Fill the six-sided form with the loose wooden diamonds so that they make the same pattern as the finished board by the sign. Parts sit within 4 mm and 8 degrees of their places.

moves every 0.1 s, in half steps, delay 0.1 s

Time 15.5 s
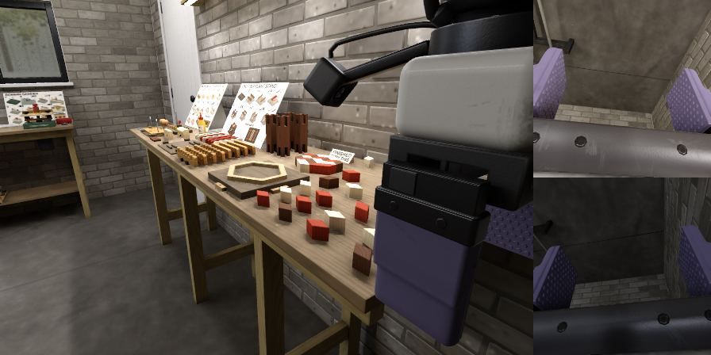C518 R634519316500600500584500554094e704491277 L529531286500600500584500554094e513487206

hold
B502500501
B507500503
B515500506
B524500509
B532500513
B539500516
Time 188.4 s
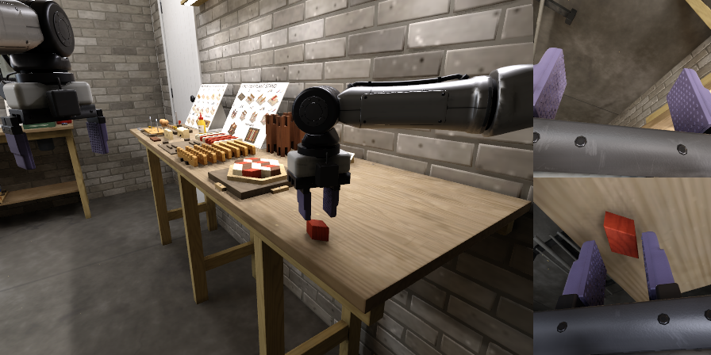C518 R522561371500600500598500522036e597505342 L422531363500600500556500583094e438487283

hold
hold
R500508500
R500516500
R500520500
R500518500
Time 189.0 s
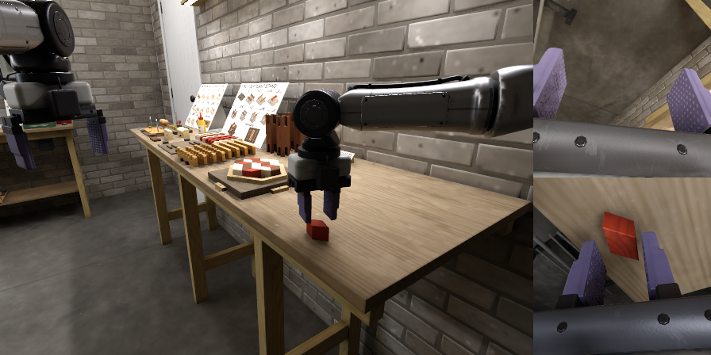C518 R522564371500600500598500522036e597505342 L422531363500600500556500583094e438487283

R500514500
R500510500
hold
hold
hold
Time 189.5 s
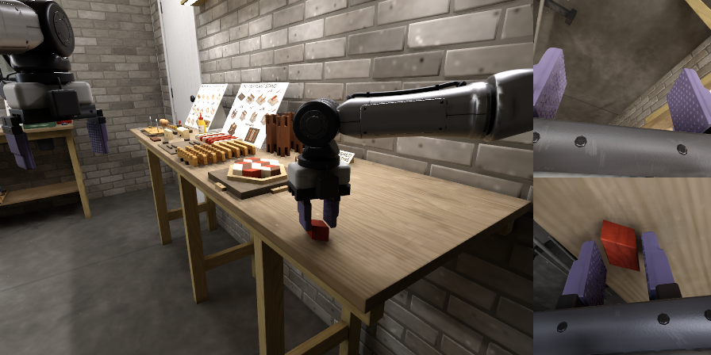C518 R522566371500600500598500522036e597505342 L422531363500600500556500583094e438487283

R500500500500500500464
hold
hold
hold
hold
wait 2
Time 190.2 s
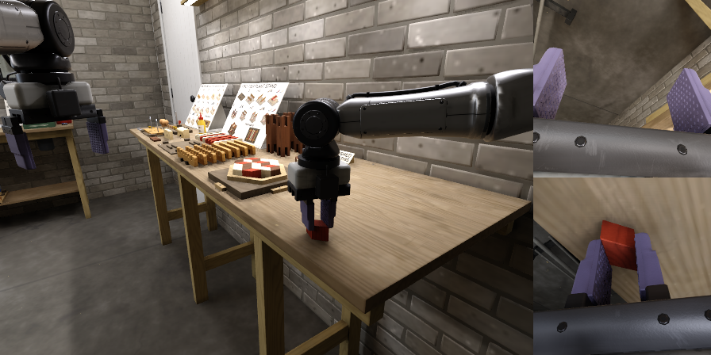C518 R522566371500600500598500522025e597505342 L422531363500600500556500583094e438487283

hold
R500494500
R501484502500498500500
R495462512500492500500
R488438530500482500500
R476434555500474500500
R467450577500470500500
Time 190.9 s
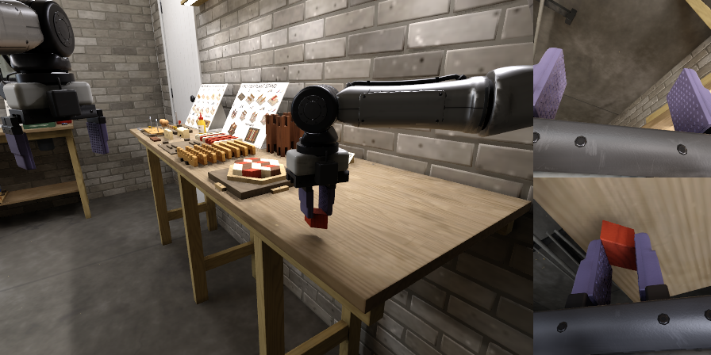C518 R521557375500600500595500530025e596507347 L422531363500600500556500583094e438487283

R461472591500466500500e465524600
R460488598500466500500
R460498598500466500500
R461500596500466500500
R460500598500466500500
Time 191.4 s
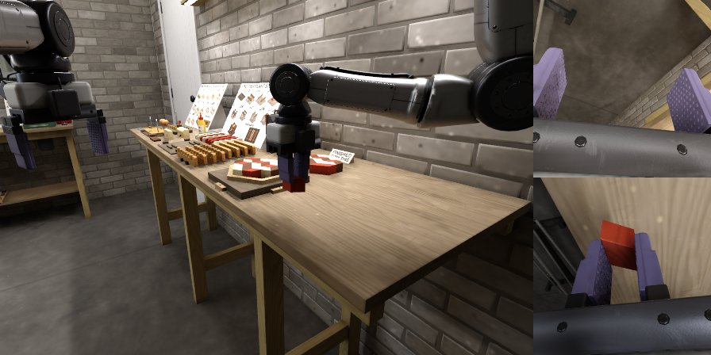C518 R511552398500600500583500556025e587511373 L422531363500600500556500583094e438487283

R460500598500466500500
R459502597500466500500
R461502596501466502500
R462502593501468502500
R462500586500468500500
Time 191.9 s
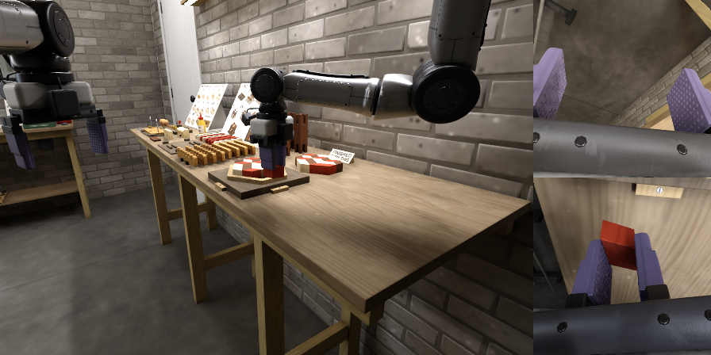C518 R501552423500600500562500579025e576508395 L422531363500600500556500583094e438487283

R471500566500472500500
R483500542500478500500
R494502519500488500500
R498500505500494500500
hold
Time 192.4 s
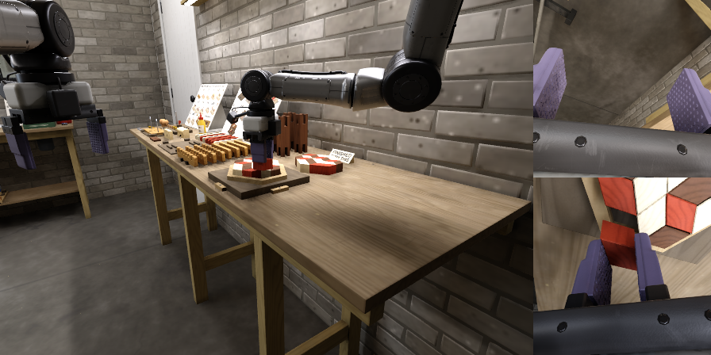C518 R496553436500600500546500589025e571505404 L422531363500600500556500583094e438487283

hold
hold
R498506501
R498512501
R497518504
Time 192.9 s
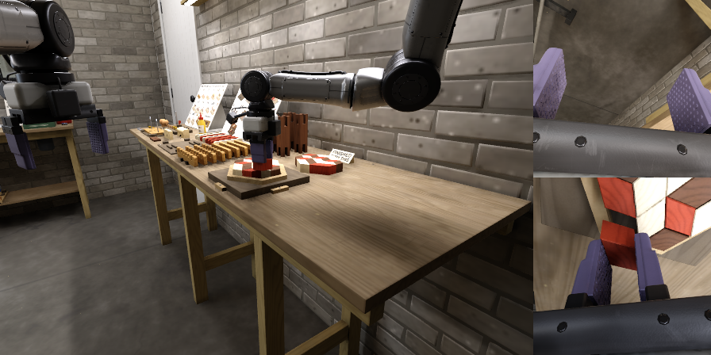C518 R496554436500600500545500589025e571505404 L422531363500600500556500583094e438487283

R497518504
R496520506
R496518506
R498516505
R499512503
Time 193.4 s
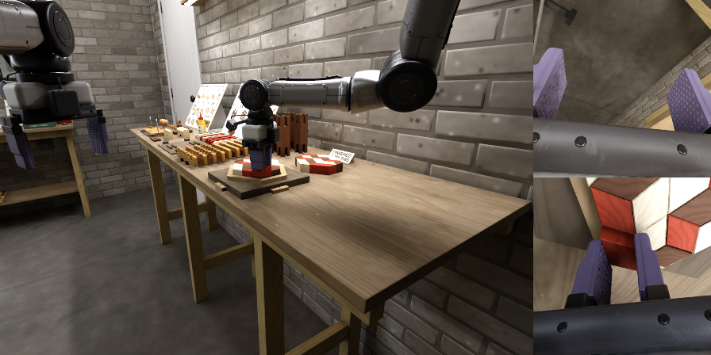C518 R495558437500600500545500589025e569505404 L422531363500600500556500583094e438487283

R498510501
R498506501500502500515
R500504500500502500511
hold
hold
